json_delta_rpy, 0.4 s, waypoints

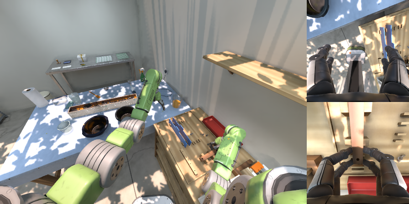R 393 -484 60, 0 1 -100, 93 36 0, 20, tips 18 -18 146, 18 18 146, -18 18 146, -18 -18 146. L 635 -38 293, 0 0 -100, 0 -100 0, 126, tips 18 74 147, 18 -74 147, -18 -74 147, -18 74 147. Base. Camera 117 -7 837, 73 -4 -69, -6 -100 0

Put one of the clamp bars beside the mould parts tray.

{"right": {"position": {"x": 0.3, "y": -0.2, "z": -0.1}, "grip": 0.24, "thumb": {"thumb_x": 0.0, "thumb_y": -4.7, "thumb_z": 0.3}, "index": {"index_x": 0.0, "index_y": 4.5, "index_z": 0.4}, "middle": {"middle_x": 0.0, "middle_y": 5.9, "middle_z": 0.4}, "ring": {"ring_x": 0.0, "ring_y": -4.7, "ring_z": 0.4}}, "left": {"position": {"x": 0.0, "y": 0.0, "z": -0.1}}}
